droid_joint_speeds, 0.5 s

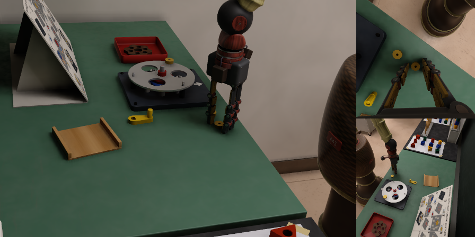R joints 9 14 42 98 0 26 -44, 511 -78 22, 0 0 -100, -58 82 0, 40. Torso joints 255. Camera 1029 952 693, -31 -80 -51, -95 31 9

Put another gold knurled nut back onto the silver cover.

[0.00, 0.00, 0.00, 0.00, 0.00, 0.00, 0.00, 0.89, 0.000]
